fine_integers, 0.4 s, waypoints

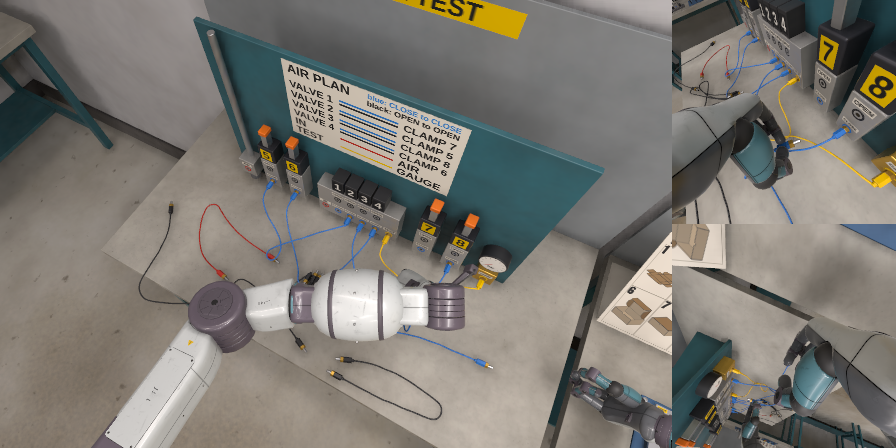R 848 -441 951, 19 98 -3, 0 -3 -100, 8, tips 24 38 133, 26 79 136, 9 54 93. L 863 -79 904, 21 -29 -93, -16 -95 26, 0, tips 25 -45 133, 27 -72 135, 8 -56 79. Base. Camera 469 -84 1949, 40 25 -88, 49 -87 -3
84767,-44113,95134,-16001,1543,-1525,846,2375,3768,13312,2646,7914,13584,890,5394,9309,86309,-7931,90436,28336,-1901,3394,0,2461,-4514,13261,2695,-7152,13535,839,-5596,7880,0,0,0

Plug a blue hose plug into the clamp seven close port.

84759,-44129,95224,-15995,1534,-1526,865,2330,3702,13313,2667,7898,13610,893,5397,9233,90129,-3545,88757,27973,105,3328,37,2455,-5163,13014,2795,-6504,13185,838,-5595,7829,1,1,2
